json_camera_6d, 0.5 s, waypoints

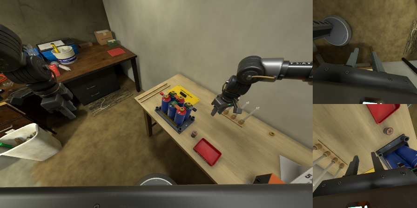R 353 52 613, 0 65 76, -96 21 -18, 37. L -374 36 463, 0 65 76, -39 -70 60, 37. Base. Camera 674, 0 -65 -76
{"right": {"position": [0.353, 0.052, 0.613], "rotation": [0.272, 0.734, -0.622, -0.962, 0.208, -0.176], "gripper": 0.037}, "left": {"position": [-0.374, 0.036, 0.463], "rotation": [-0.920, 0.295, -0.258, -0.392, -0.699, 0.598], "gripper": 0.037}, "base": [0.000, 0.000, 0.000]}

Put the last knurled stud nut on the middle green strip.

{"right": {"position": [0.520, 0.175, 0.637], "rotation": [0.028, 0.760, -0.649, -1.000, 0.019, -0.022], "gripper": 0.037}, "left": {"position": [-0.374, 0.036, 0.463], "rotation": [-0.920, 0.295, -0.258, -0.392, -0.700, 0.597], "gripper": 0.037}, "base": [0.000, 0.000, 0.000]}
